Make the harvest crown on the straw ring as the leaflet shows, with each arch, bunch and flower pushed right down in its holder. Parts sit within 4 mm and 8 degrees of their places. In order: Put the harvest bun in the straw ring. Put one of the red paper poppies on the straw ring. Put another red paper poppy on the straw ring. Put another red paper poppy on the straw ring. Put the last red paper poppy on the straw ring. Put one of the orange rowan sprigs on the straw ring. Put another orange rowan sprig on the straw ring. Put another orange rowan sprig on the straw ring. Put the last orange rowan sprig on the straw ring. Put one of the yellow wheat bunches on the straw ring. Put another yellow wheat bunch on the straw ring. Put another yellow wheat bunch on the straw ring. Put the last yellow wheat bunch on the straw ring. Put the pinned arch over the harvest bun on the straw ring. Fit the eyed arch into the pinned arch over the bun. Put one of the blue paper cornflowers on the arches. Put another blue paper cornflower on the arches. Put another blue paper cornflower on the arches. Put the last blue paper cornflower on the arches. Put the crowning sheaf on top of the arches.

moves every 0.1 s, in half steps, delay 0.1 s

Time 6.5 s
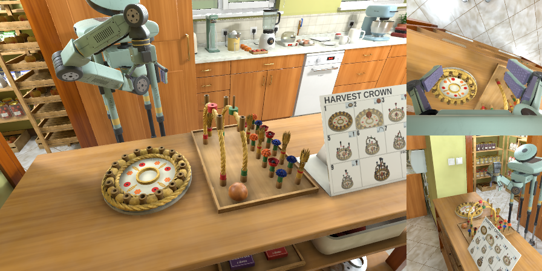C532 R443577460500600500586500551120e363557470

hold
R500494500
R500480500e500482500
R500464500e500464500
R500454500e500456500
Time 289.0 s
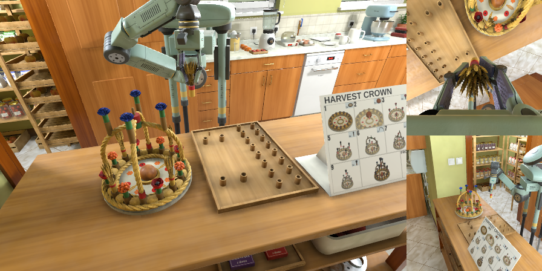C532 R485561434498599490403500525039e415542476

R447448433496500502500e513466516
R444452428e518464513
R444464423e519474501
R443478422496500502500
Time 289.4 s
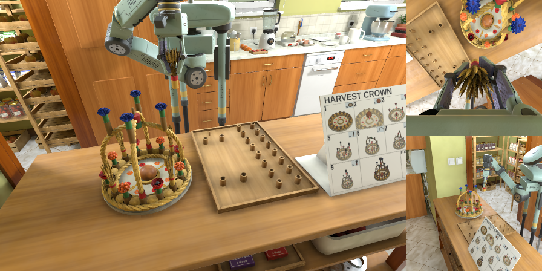C532 R473549420497599489403500525036e418535478

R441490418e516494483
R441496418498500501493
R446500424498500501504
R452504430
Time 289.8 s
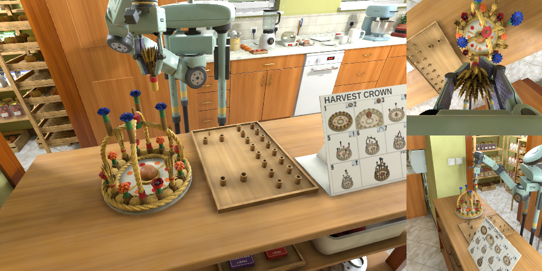C532 R460545402497599489403500525036e422533474

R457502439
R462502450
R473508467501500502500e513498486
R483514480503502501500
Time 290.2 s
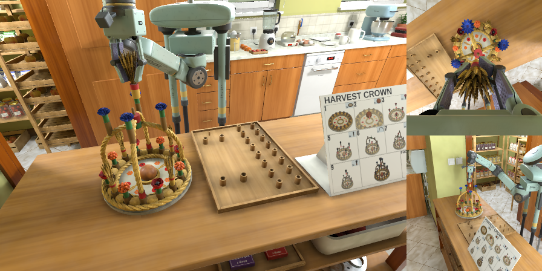C532 R451545389497599489403500525035e426534467

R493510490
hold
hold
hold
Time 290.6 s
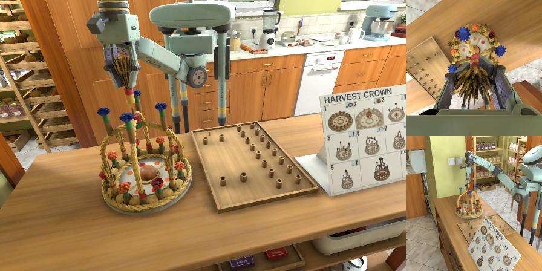C532 R449547387497599490403500526036e427534466

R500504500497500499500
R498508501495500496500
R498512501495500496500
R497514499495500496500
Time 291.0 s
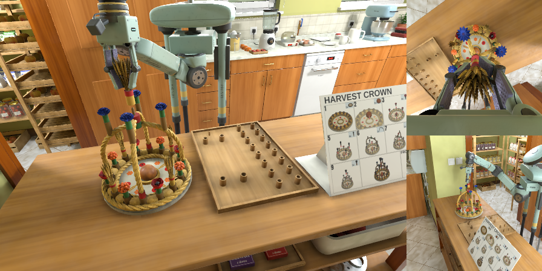C532 R448548387499599488403502526036e425535467

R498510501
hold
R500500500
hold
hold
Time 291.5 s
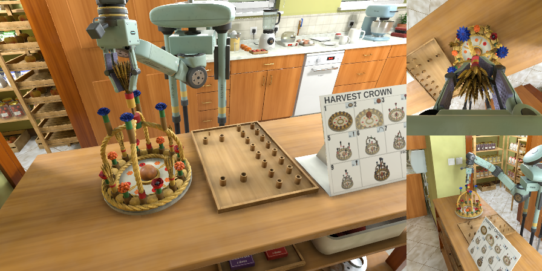C532 R448550387500599486403504526036e423537468

hold
R499500498
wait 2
R500500500498500501500
hold
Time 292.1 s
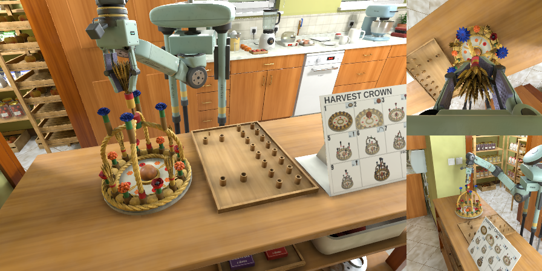C532 R448550387500599486403504526036e423537468

hold
R501502502
R502504504
R499506503
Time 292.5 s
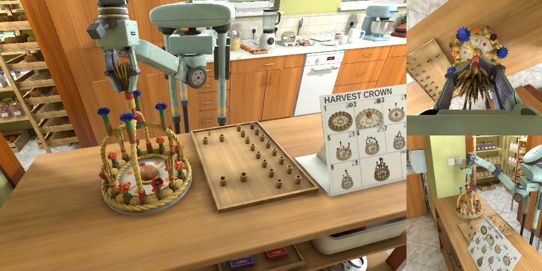C532 R448550387500599486403503526036e423537469

R498508501
R500510500
R501508502
hold
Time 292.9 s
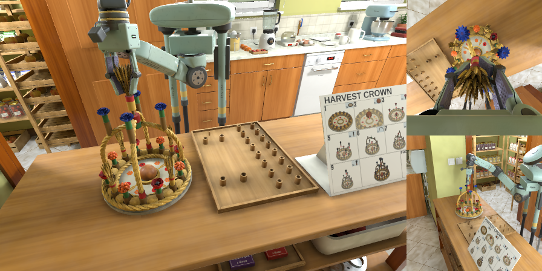C532 R448552387500599486403503526036e422537469

hold
R500500500
hold
R500502500
R500506500
R501510497
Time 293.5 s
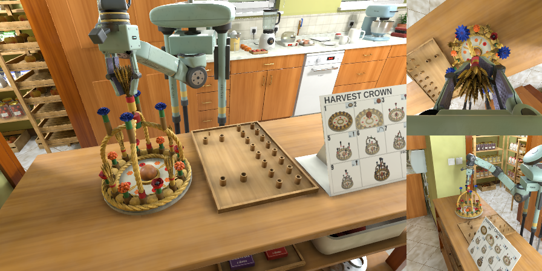C532 R448553387500599486403503526036e421538469

R499514498
R500514500
R500512500
R499510498
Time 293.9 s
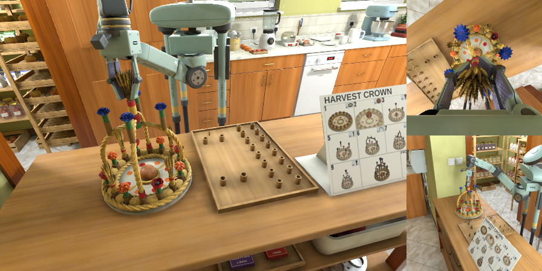C532 R448556387500599486403503526036e420539470

R499508498
R500510500
hold
hold
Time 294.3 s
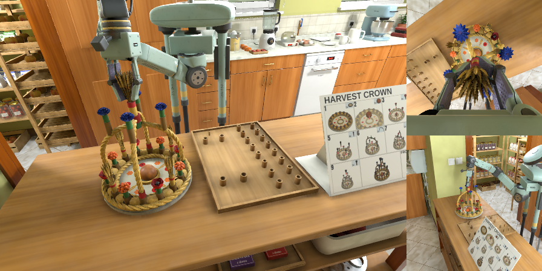C532 R448557387500599485403504526035e420540470

hold
R499506498500498500504
hold
hold
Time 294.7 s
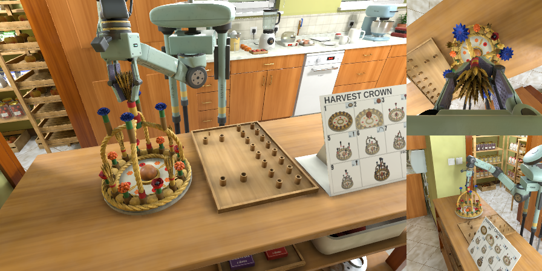C532 R448557387500599485403504525034e419540470

R502506499
hold
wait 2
R499504498
R499502498501500502540
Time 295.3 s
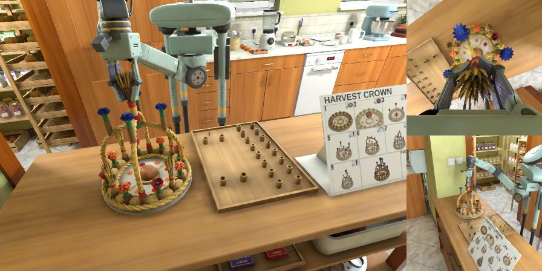C532 R448557387500599485403504525034e419540470

R499500498500500500540
R500500500500500500540
R499500503500500500540
R500500500500500500540
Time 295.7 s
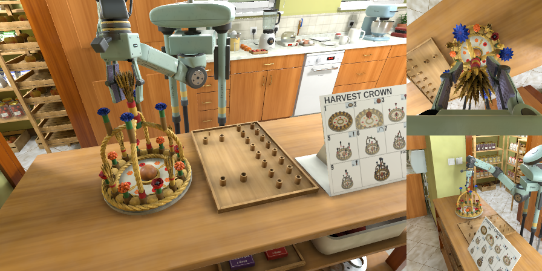C532 R448557387500599486403503525057e420540469

R500500500500500500540
R500500500500500500532
hold
hold
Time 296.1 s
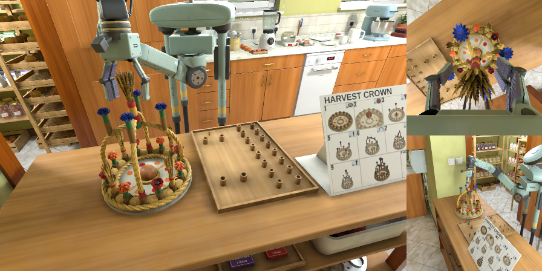C532 R448557387500599486403503525092e420540470

hold
hold
hold
R501484506
R504470516
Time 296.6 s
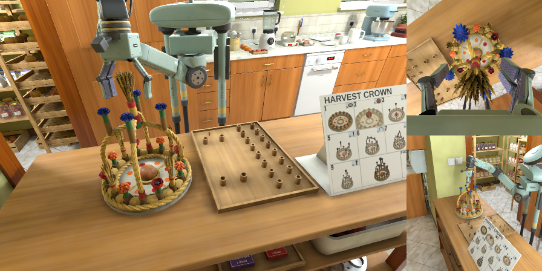C532 R448557387500599486403503525102e420540470

R510468536501500502505
R516476552504502503500
R522486567505502502500
R527494576505500502504
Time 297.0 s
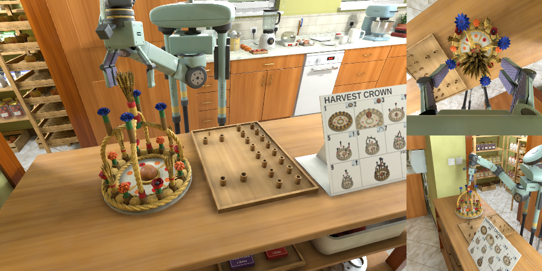C532 R450551394499599487403502526106e419536474

R537500582507500501500
R546502582509500500504
R553504583509500500500
R555506579510500497504
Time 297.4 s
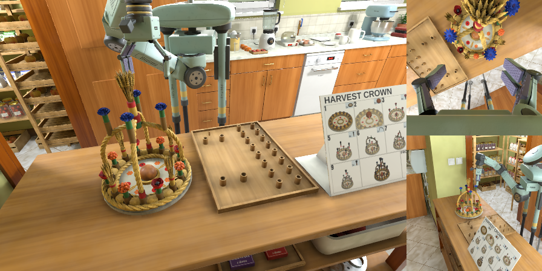C532 R458550412497600491403500526113e416534483

R559506577510500497500
R556506572508500498500
R551508566508500498500
R542508557507500496503e497506499
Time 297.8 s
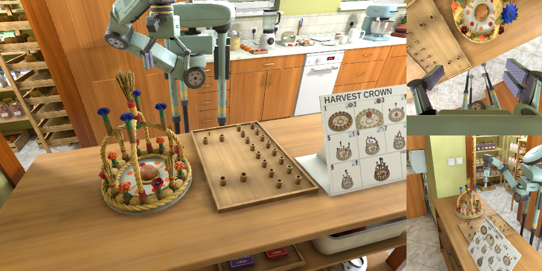C532 R470552429498600496403499526117e415532489

R532506544507500496500
R525504534
R515502519
R506500506
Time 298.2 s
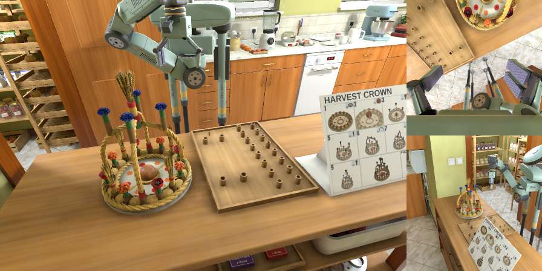C532 R478553440499600499403499526120e415532490

hold
hold
hold
hold
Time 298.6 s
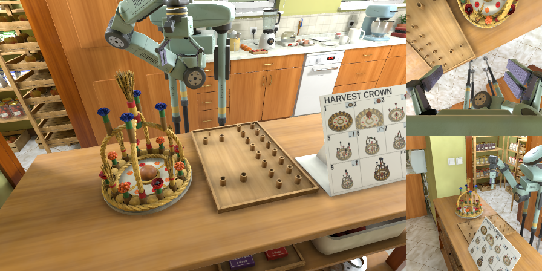C532 R479553440500600500403500526120e415532490

hold
hold
hold
hold
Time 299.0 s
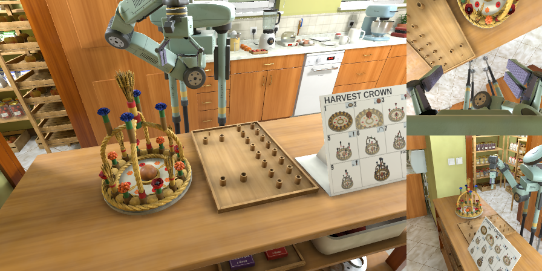C532 R479553440500600500403500526120e415532490

hold
hold
hold
hold
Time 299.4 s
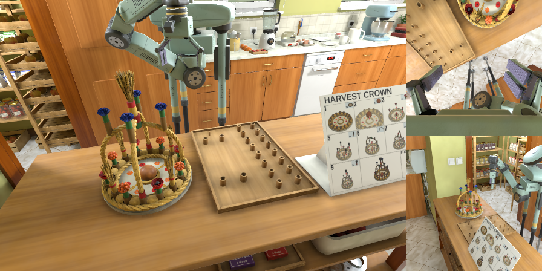C532 R479553440500600500403500526120e415532490

done
